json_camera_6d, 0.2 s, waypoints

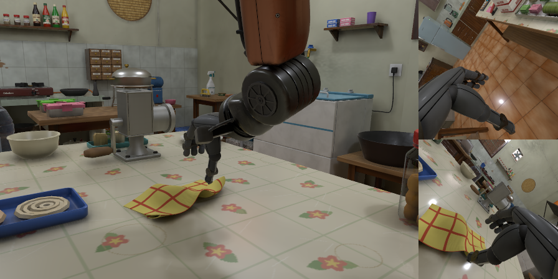R -17 39 558, -22 83 51, -46 -55 69, 60, tips 12 3 104, 18 76 106, 3 76 105, -10 74 103. L -58 37 -225, -1 98 21, 82 -11 56, 81, tips 13 10 103, 18 -89 104, 3 -89 105, -11 -90 102. Camera 232, 1 -98 -21
{"right": {"position": [-0.017, 0.039, 0.558], "rotation": [-0.861, 0.084, -0.502, -0.460, -0.553, 0.695], "gripper": 0.060, "thumb": [0.012, 0.003, 0.104], "index": [0.018, 0.076, 0.106], "middle": [0.003, 0.076, 0.105], "ring": [-0.010, 0.074, 0.103]}, "left": {"position": [-0.058, 0.037, -0.225], "rotation": [-0.570, -0.176, 0.803, 0.822, -0.115, 0.558], "gripper": 0.081, "thumb": [0.013, 0.010, 0.103], "index": [0.018, -0.089, 0.104], "middle": [0.003, -0.089, 0.105], "ring": [-0.011, -0.090, 0.102]}}

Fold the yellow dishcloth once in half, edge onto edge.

{"right": {"position": [-0.029, 0.041, 0.564], "rotation": [-0.969, 0.039, -0.245, -0.233, -0.486, 0.842], "gripper": 0.062, "thumb": [0.012, 0.002, 0.104], "index": [0.018, 0.077, 0.105], "middle": [0.003, 0.076, 0.105], "ring": [-0.010, 0.077, 0.102]}, "left": {"position": [-0.058, 0.037, -0.225], "rotation": [-0.569, -0.176, 0.803, 0.822, -0.115, 0.558], "gripper": 0.081, "thumb": [0.013, 0.010, 0.103], "index": [0.018, -0.089, 0.104], "middle": [0.003, -0.089, 0.105], "ring": [-0.011, -0.090, 0.102]}}
